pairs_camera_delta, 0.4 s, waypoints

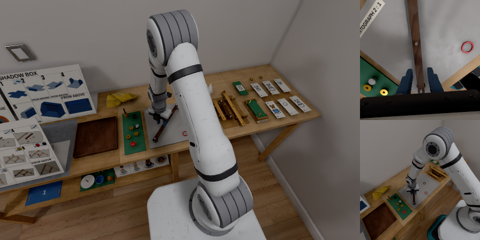R -100 17 889, 0 60 80, 91 34 -25, 30. Base. Head -14 53. Camera 803, 0 -60 -80

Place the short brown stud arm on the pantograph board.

position x=+56 y=-31 z=-8 rotation rx=+0.1 ry=-4.1 rz=-5.3
